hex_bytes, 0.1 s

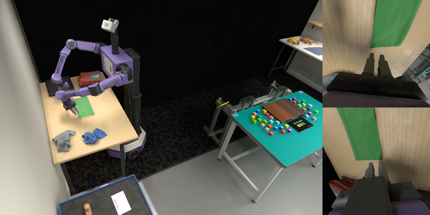R -782 1345 1678, 42 90 6, -81 41 -41, 16. L -647 1344 1422, 45 89 -1, 81 -40 42, 16. Base. Camera 2219, 5 65 76, 100 -8 0

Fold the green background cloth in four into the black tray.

800800800800800800D49800800800800800800D4A800800800
